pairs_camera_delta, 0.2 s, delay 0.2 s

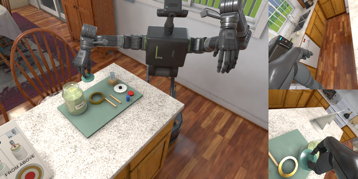R -255 -80 998, 0 73 69, -39 63 -67, 8, tips 15 30 124, 15 61 126, 7 45 63, -10 42 56, -22 42 51. L 358 -119 795, 0 73 68, 12 -68 73, 96, tips 15 12 123, 21 -106 124, 4 -106 125, -13 -107 122, -28 -104 102. Base. Camera 832, 0 -73 -68

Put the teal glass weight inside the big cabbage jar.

R: position x=-66 y=+20 z=-58 rotation rx=-0.3 ry=+4.4 rz=+4.4 grip=-8 thumb thumb_x=+2 thumb_y=+14 thumb_z=-4 index index_x=+2 index_y=-14 index_z=-5 middle middle_x=+0 middle_y=+0 middle_z=+0 ring ring_x=+0 ring_y=+0 ring_z=+0 little little_x=+0 little_y=+0 little_z=+0 | L: position x=+0 y=+0 z=+0 | base forward=+0 left=+0 turn_left=+0.0
